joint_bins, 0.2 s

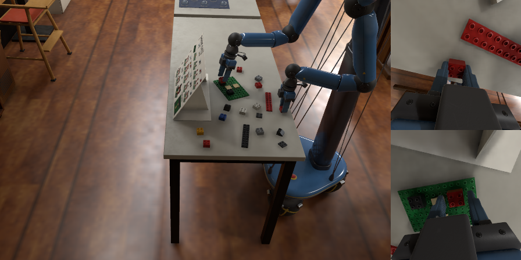R joints -16 14 83 2 -84 -7, 556 -76 55, 21 9 -97, 39 -92 0, 46. L joints -22 -27 119 0 -92 28, 252 146 22, 0 0 -100, 10 -99 0, 30. Torso joints 749. Base. Camera 777 1619 1203, -4 -74 -67, -100 2 4

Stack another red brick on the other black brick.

133 128 144 129 110 120 124 128 128 128 128 128 128 0 128 128 128 128
